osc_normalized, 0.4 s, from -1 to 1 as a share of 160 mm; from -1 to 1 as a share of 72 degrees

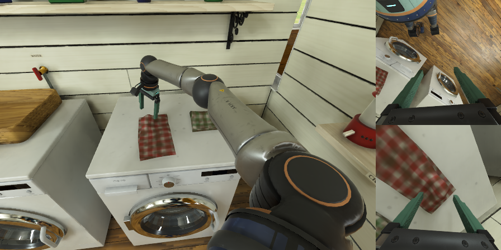R 627 -440 931, 23 2 -97, 97 5 23, 78. L 368 162 1182, 0 0 -100, 0 100 0, 80. Camera 94 -67 1362, 49 -60 -63, -78 -63 0

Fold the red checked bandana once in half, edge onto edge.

[-0.077, 0.128, 0.071, -0.194, 0.128, 0.225, -0.49, 0.000, 0.000, 0.000, 0.000, 0.000, 0.000, -1.00]
